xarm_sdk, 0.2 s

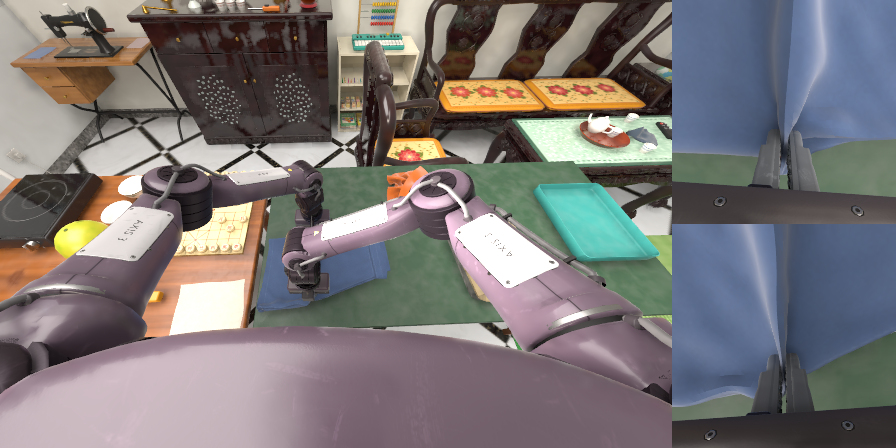R 317 85 804, 1 0 -100, 4 -100 0, 4. L 533 95 803, 0 0 -100, -4 100 0, 6. Base. Head 2 58. Camera 126 4 1517, 53 2 -85, 4 -100 0
right.set_servo_cartesian([317.0, 85.1, 803.9, 179.8, -0.3, 2.3])
right.set_gripper_position(29)
left.set_servo_cartesian([532.9, 95.0, 803.2, -180.0, 0.1, -177.5])
left.set_gripper_position(46)
base.move(0.0, 0.0, 0.0)
head.move(2.1, 57.5)

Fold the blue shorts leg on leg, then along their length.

right.set_servo_cartesian([316.7, 85.3, 814.1, 179.8, 0.0, 2.3])
right.set_gripper_position(7)
left.set_servo_cartesian([533.4, 94.8, 813.2, -180.0, 0.1, -177.5])
left.set_gripper_position(51)
base.move(-0.1, 0.0, 0.0)
head.move(2.2, 57.5)
